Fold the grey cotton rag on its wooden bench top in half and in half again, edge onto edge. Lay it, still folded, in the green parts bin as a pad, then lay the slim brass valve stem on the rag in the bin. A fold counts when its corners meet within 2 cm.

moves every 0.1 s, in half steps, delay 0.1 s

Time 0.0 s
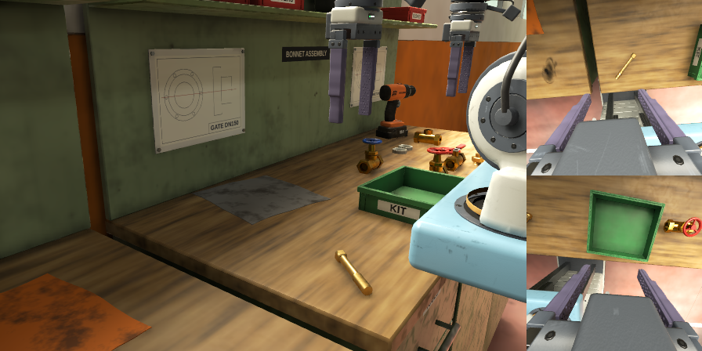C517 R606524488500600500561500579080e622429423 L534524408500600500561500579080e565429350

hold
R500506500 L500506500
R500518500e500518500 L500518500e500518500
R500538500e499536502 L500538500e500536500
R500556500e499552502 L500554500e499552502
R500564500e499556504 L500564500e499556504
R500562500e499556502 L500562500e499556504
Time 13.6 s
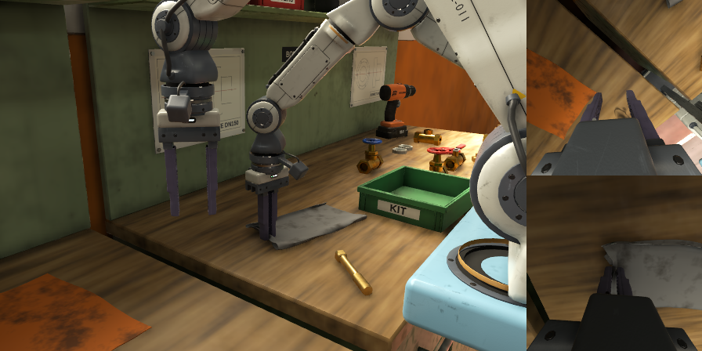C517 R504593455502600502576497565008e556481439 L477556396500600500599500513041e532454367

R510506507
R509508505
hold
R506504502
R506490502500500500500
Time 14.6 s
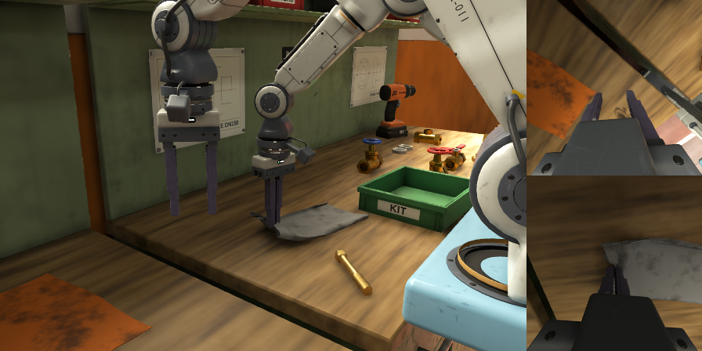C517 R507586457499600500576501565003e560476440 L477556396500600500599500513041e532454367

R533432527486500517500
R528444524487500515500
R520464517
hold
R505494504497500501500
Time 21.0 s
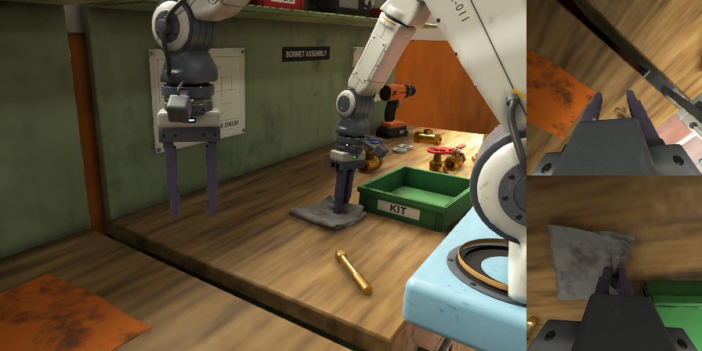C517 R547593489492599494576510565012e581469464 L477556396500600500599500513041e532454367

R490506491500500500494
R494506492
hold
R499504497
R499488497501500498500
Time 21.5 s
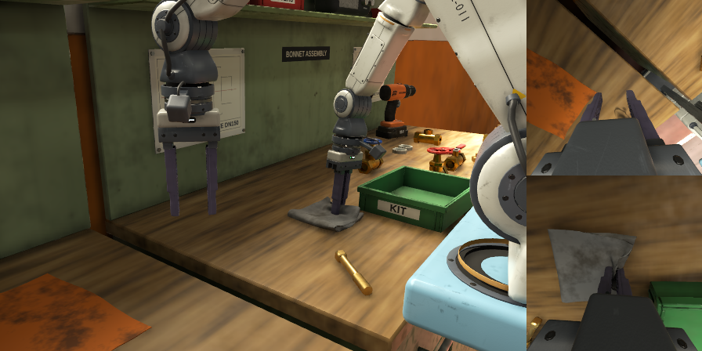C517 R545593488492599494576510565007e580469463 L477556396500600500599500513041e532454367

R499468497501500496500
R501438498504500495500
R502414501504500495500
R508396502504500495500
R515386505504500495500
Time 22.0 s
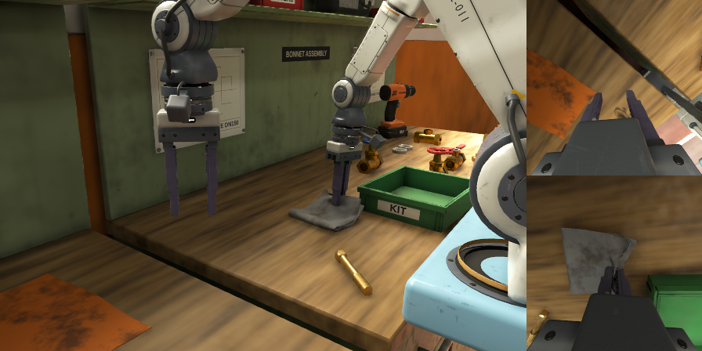C517 R545586487494600495576508565007e583465459 L477556396500600500599500513041e532454367

R525384506504500495500
R533388508
R533400508503500497500
R531416508
R522444505
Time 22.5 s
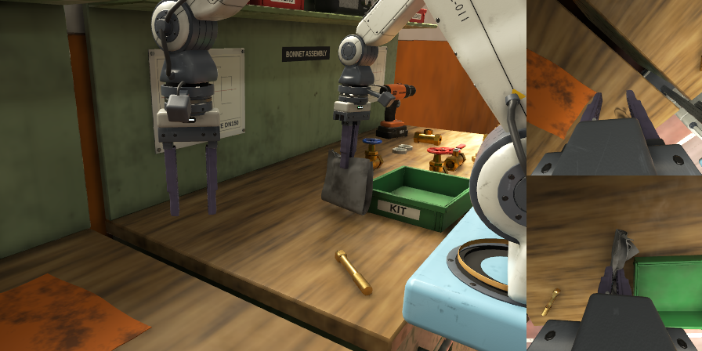C517 R550563489496600497576504565007e593455450 L477556396500600500599500513041e532454367

hold
hold
hold
hold
hold
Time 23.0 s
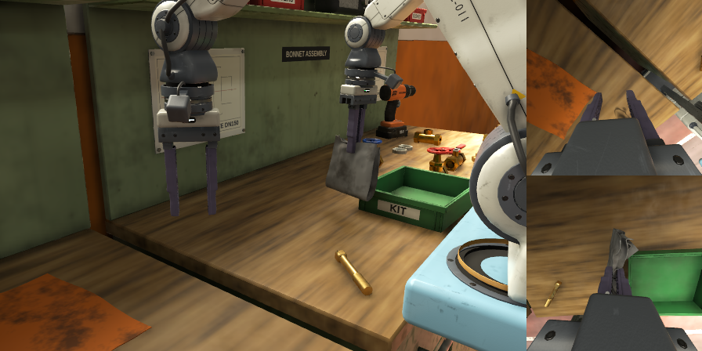C517 R552556489497600498576504565007e597452447 L477556396500600500599500513041e532454367

hold
hold
hold
hold
R519484500500498500500
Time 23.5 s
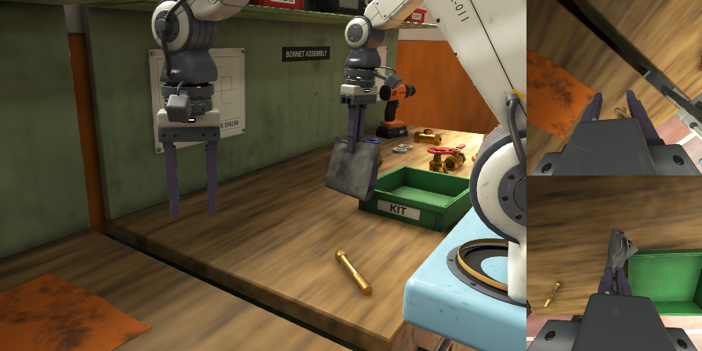C517 R552557489497600498576504565007e597452447 L477556396500600500599500513041e532454367

R542468501500496500500
R571458500497492501500
R593460498497490501500
R608472496497488501500
R614488496497486501500
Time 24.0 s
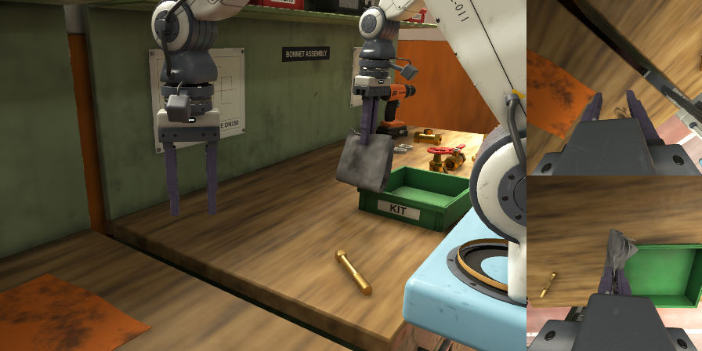C517 R561551489496600497574505568007e604449443 L477556396500600500599500513041e532454367

R614512496497486501500
R606534498495488503500
R578558499494492505500
R546576502494496506500
R525588508492498506500
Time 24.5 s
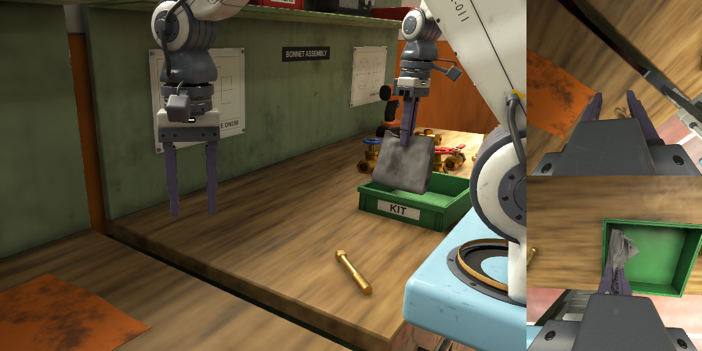C517 R582554489494600494567508573007e613447440 L477556396500600500599500513041e532454367

R520588515491500508500
R529576528488500511500
R538562539485500514500
R545552550482500517500
R548548555482500517500
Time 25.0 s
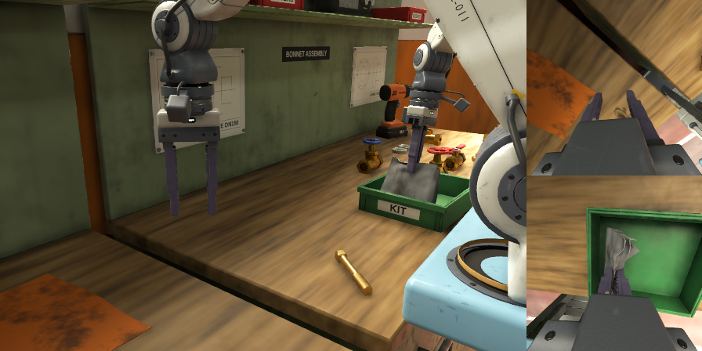C517 R588570493488598486566518573007e611452455 L477556396500600500599500513041e532454367

R550548556482500517500
R550548554482500517500
R547550551485500514500
R542550545488500513500
R535544536491500510500
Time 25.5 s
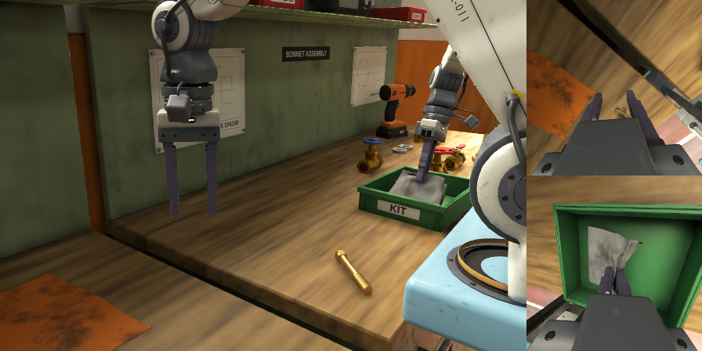C517 R598580503476593474563535569006e617463474 L477556396500600500599500513041e532454367

R528538530492500506500
R517524518494500505500
R510514509497500501524
hold
hold
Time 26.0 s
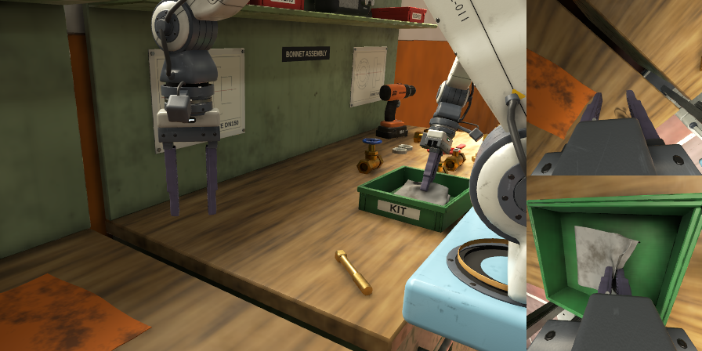C517 R603587509472591469561542567012e621472483 L477556396500600500599500513041e532454367

hold
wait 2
R508464509505500497500
R511430512509500492504
R501398496515504486500
R479390466516508484500
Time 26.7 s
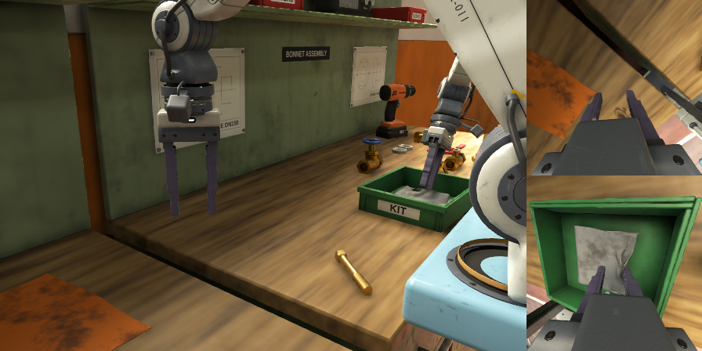C517 R604583510473592471562540568035e622469480 L477556396500600500599500513041e532454367

R451406428514514483500
R428430397511516487500
R413456378508520488500
R405472369506522489500
R402482366506522489500
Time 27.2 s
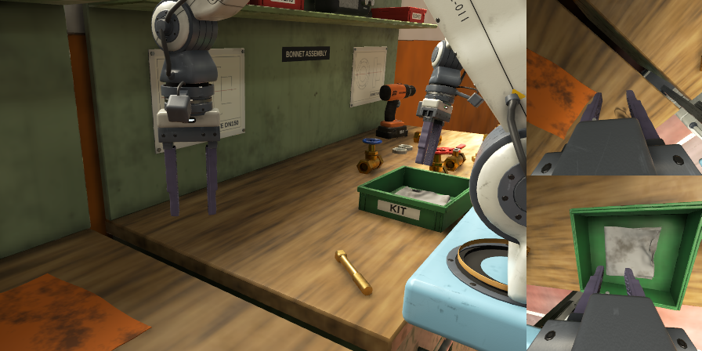C517 R594566497481596482571526565034e616452457 L477556396500600500599500513041e532454367

R402488366506522489500
R400494366506522489500
R402496366506524489500
R402502364505524491500
R403504362507522492500
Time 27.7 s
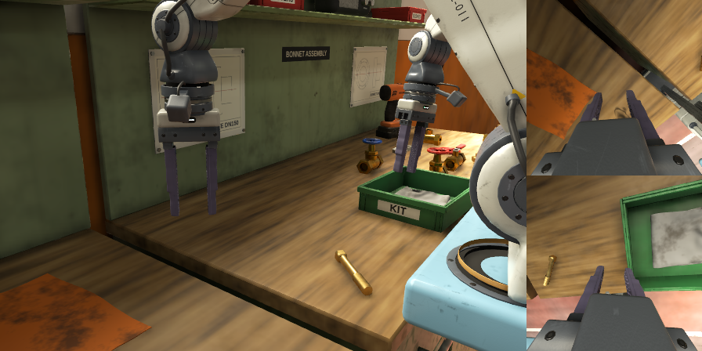C517 R575563470488599489582516554034e612446436 L477556396500600500599500513041e532454367

R406510361507522492500
R406514359505522491500
R408520360506524489500
R407528362506524489500
R413544370505522491500
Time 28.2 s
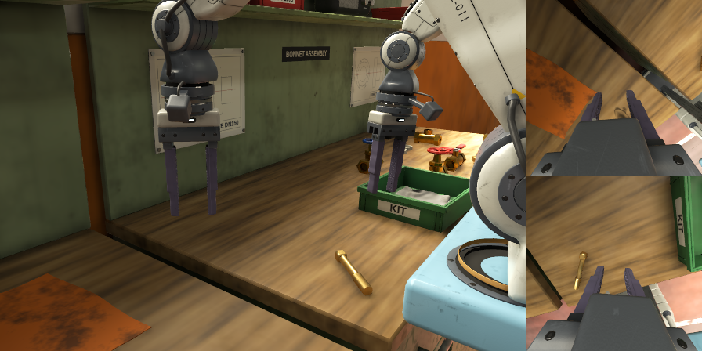C517 R556565443494600496591507541034e605446428 L477556396500600500599500513041e532454367

R420562380502518492500
R435570402502514494500
R447566422501510496500
R467546452
R481526475500504500500
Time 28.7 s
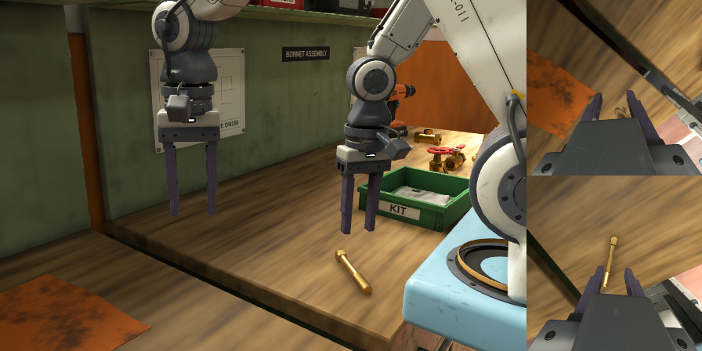C517 R542576421500600500595500530034e586453421 L477556396500600500599500513041e532454367

hold
hold
hold
hold
R503520503500508500500
R509542505500514500500
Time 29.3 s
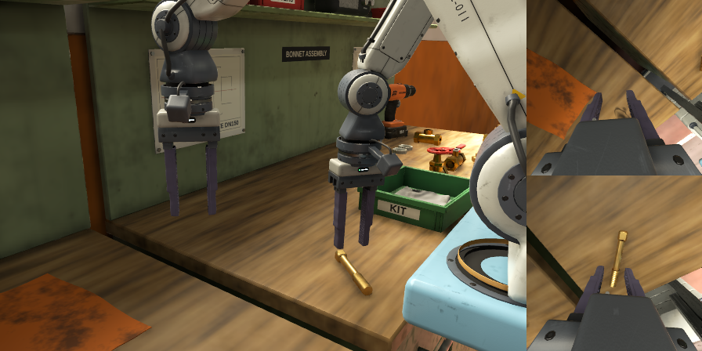C517 R539579417500600500596500528034e581455419 L477556396500600500599500513041e532454367

R509562505500516500500
R507568504500512500500
R505562504
R504550501
R502530501
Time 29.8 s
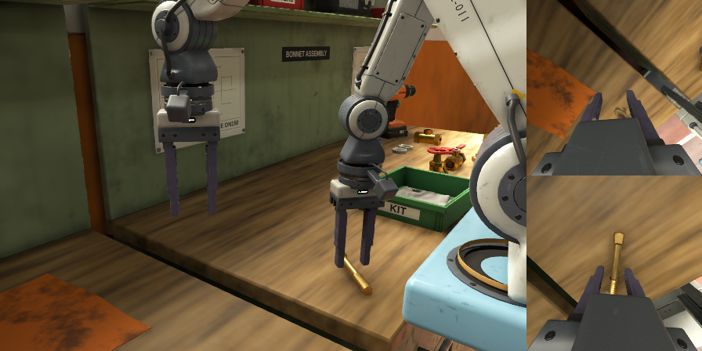C517 R540590418500600500598500520034e574460419 L477556396500600500599500513041e532454367

hold
R500506500
R500502500
hold
hold
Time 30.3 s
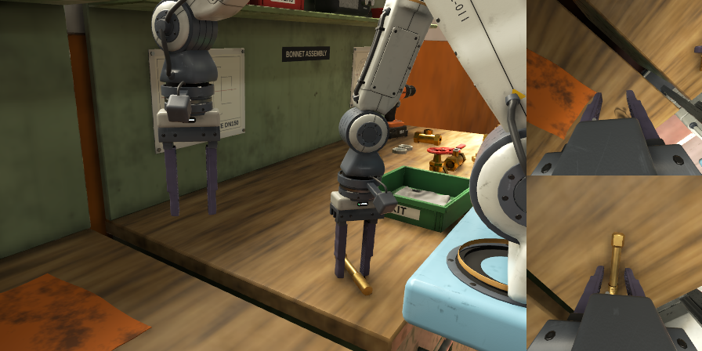C517 R541594418500600500598500520034e570463419 L477556396500600500599500513041e532454367

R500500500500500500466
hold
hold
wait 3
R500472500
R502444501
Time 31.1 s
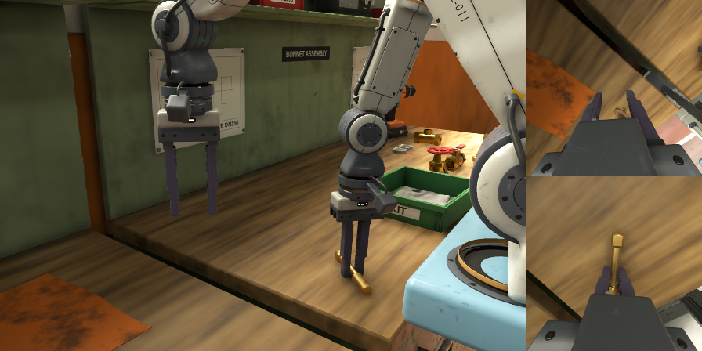C517 R541594418500600500598500520013e570463419 L477556396500600500599500513041e532454367

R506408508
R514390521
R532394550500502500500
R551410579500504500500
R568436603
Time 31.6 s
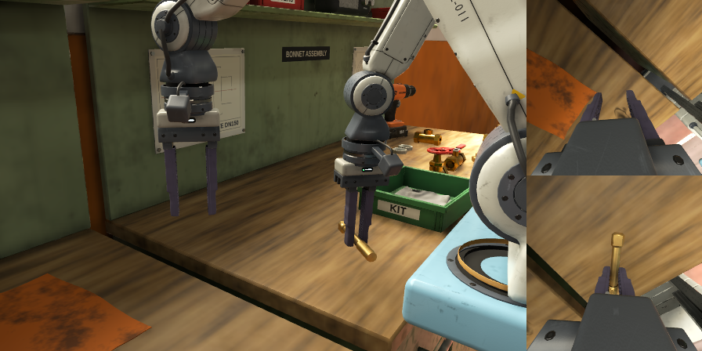C517 R542578421499600500598501520013e585453421 L477556396500600500599500513041e532454367

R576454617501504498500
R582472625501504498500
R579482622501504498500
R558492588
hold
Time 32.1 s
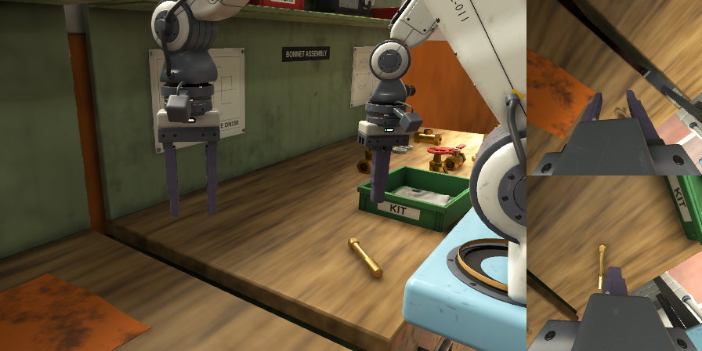C517 R557568444499600499599501517000e601447429 L477556396500600500599500513041e532454367

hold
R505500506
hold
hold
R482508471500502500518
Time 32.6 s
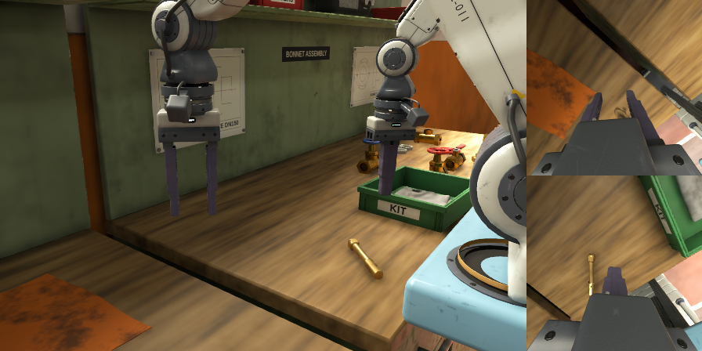C517 R561567450500600499599500517000e603447430 L477556396500600500599500513041e532454367

R464518440500504500536
R448534412500504500500
R442550404500504500500
R451564417500504500500
R465570439
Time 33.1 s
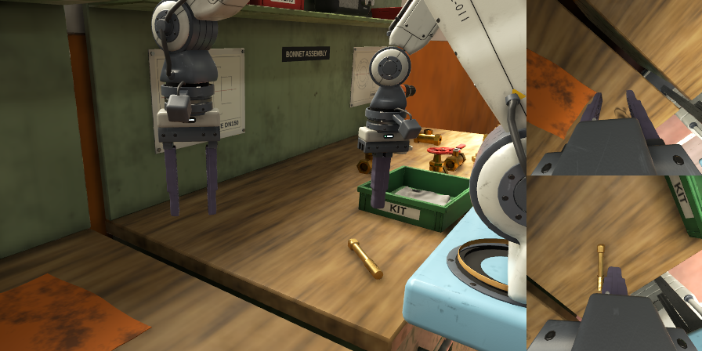C517 R554572439500600500599500515000e596449428 L477556396500600500599500513041e532454367

R482554465
R490532484499502502500
R495512494
hold
hold
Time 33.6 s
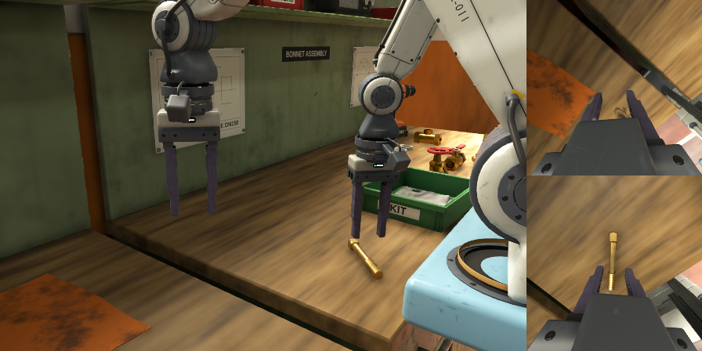C517 R550581431500600500599500513036e585453426 L477556396500600500599500513041e532454367

hold
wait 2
R497518497500494500500
R494536494500490500500
R494552494500490500500
R495554494500492500497
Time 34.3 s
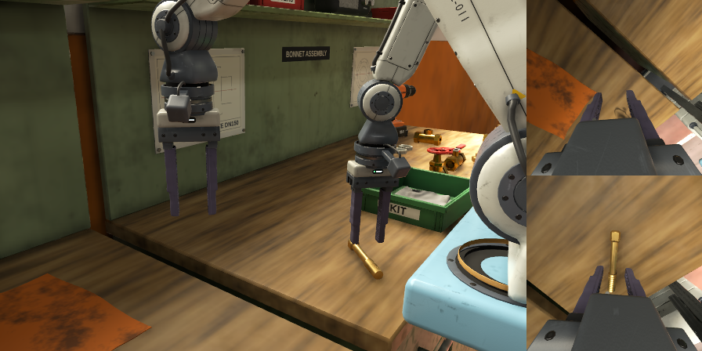C517 R549585430500600500599500516036e583455426 L477556396500600500599500513041e532454367

R499548497500496500497
R501540498
R500526500
hold
hold
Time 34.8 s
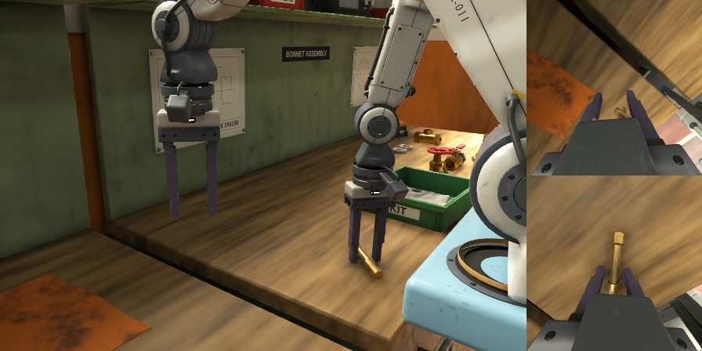C517 R549593430500600500598500518033e574460427 L477556396500600500599500513041e532454367

hold
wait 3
R500500500500500500467
hold
hold
hold
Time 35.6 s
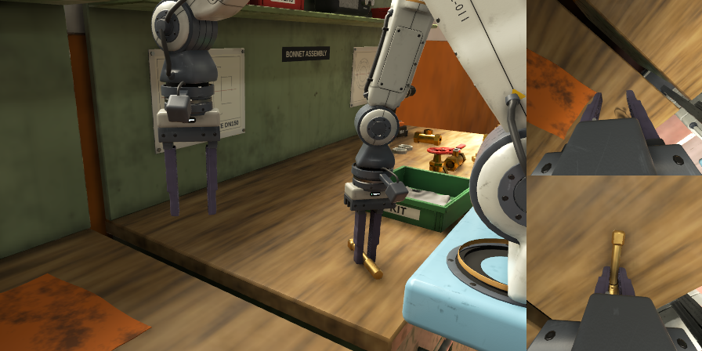C517 R549593430500600500598500518013e573461427 L477556396500600500599500513041e532454367

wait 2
R500474500
R502444501
R504410508
R513390519
R531392548500502500500
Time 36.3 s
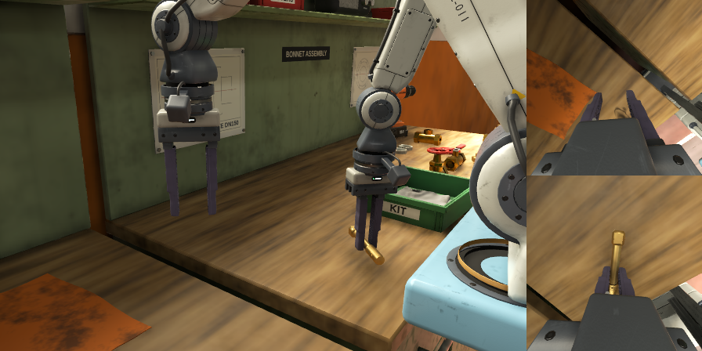C517 R549584430500600500598500518013e580456426 L477556396500600500599500513041e532454367

R550408575
R567432601500504500500
R575454614501504498500
R578470623501504498500
R582482627503504499500
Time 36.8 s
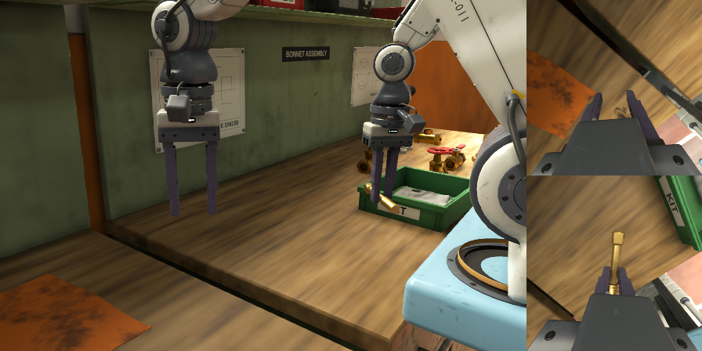C517 R559569447499600499599501516013e601448430 L477556396500600500599500513041e532454367

R583490627
R583494627503504499500
R583498629
R583502629
R583506629503502499500
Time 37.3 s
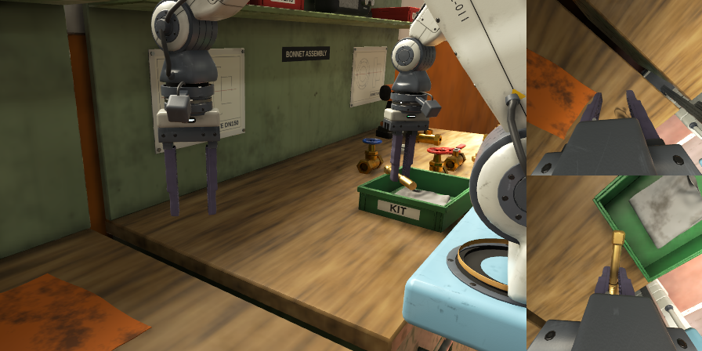C517 R575567472499600499599501514013e608447436 L477556396500600500599500513041e532454367

R583510629503504499500
R580518624
R576526617501504498500
R565536598
R551542577
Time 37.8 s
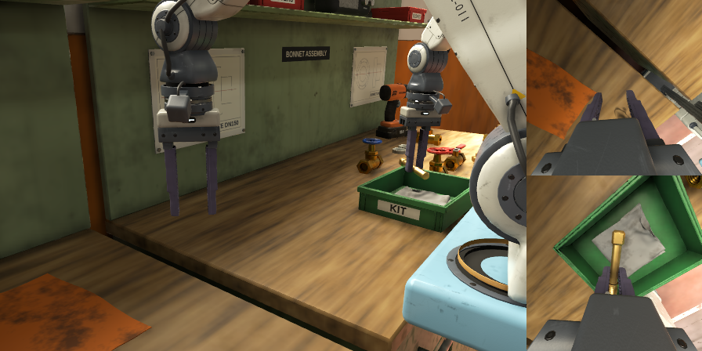C517 R591570497499600499599501512013e610450450 L477556396500600500599500513041e532454367

R530536550
R515522526
hold
hold
hold
